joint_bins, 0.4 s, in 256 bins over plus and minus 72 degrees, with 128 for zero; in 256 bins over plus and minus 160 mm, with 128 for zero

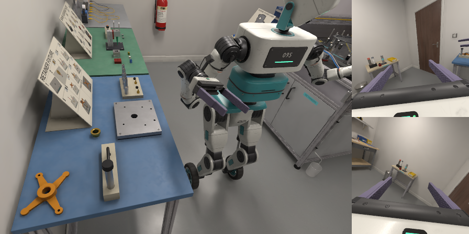R joints -10 17 64 142 -91 76 -43, 385 -374 307, 95 32 -7, 32 -90 30, 128. L joints -13 47 61 106 -57 81 -45, 397 435 343, 73 -68 -7, -68 -74 2, 128. Torso joints 361. Base. Camera 833 -762 709, -71 30 -64, 29 95 11

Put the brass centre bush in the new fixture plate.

128 128 128 128 128 128 128 255 128 128 128 128 128 128 128 255 128 132 128 123
